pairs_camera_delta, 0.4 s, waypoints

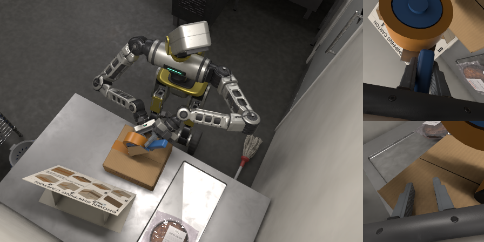R -142 122 1549, 37 93 4, -89 37 -25, 33. L -138 110 1372, -70 69 16, 67 56 49, 22. Base. Camera 1562, 7 -43 -90

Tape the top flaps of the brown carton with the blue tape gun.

R: position x=-2 y=+8 z=+14 rotation rx=+2.5 ry=-0.8 rz=+0.9 | L: position x=+81 y=+42 z=+4 rotation rx=+2.6 ry=-5.9 rz=+2.8 grip=-10 | base forward=+0 left=+0 turn_left=+0.0
